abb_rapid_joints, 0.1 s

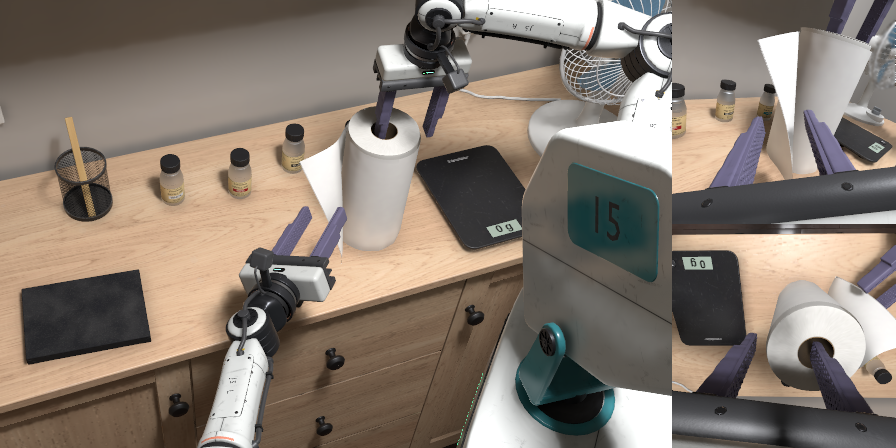R joints -3 122 14 103 -63 90 -109, 384 -450 1061, 7 -9 -99, 80 59 0, 68. L joints 74 0 -96 71 7 16 -89, 456 -313 955, 3 -100 -9, -92 -6 39, 50. Torso joints 305. Camera 176 516 1962, 19 -62 -76, -92 -39 9
T_ROB_R: MoveAbsJ [-2.7,121.7,14.0,102.6,-63.1,90.4,-108.5], vmax, fine, tool0;
T_ROB_R: g_MoveTo 68.1;
T_ROB_L: MoveAbsJ [73.9,-0.2,-96.4,71.1,7.1,15.8,-89.4], vmax, fine, tool0;
T_ROB_L: g_MoveTo 50.3;
Set_torso [304.6];

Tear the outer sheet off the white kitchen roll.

T_ROB_R: MoveAbsJ [-2.9,120.9,13.2,103.5,-64.1,89.3,-108.0], vmax, fine, tool0;
T_ROB_L: MoveAbsJ [73.6,-3.2,-96.3,67.7,6.8,16.0,-89.1], vmax, fine, tool0;
